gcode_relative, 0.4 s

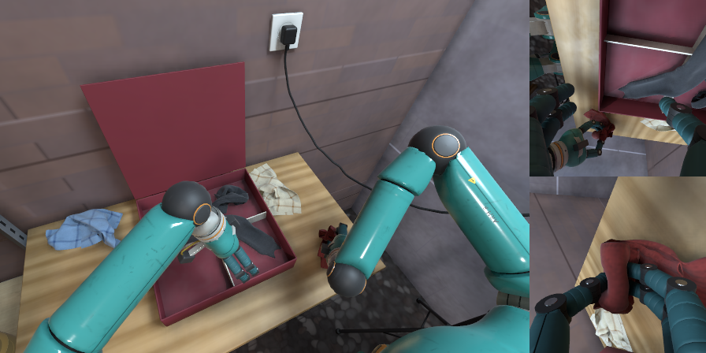R 428 -104 793, 54 -52 -66, -47 47 -75, 10, tips 0 -15 144, 12 13 145, -12 13 146. L 456 184 896, -3 -34 -94, 99 9 -6, 95, tips 0 56 146, 12 -55 146, -12 -55 147. Base. Camera 224 278 1447, 56 -34 -75, -43 -90 8

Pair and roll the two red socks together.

T1 G91 G1 X-8.3 Y7.8 Z-9.0 A-3.7 B-3.7 C0.3 S0.6
T2 G91 G1 X0.0 Y0.0 Z0.0 A0.0 B0.0 C0.0 S95.1
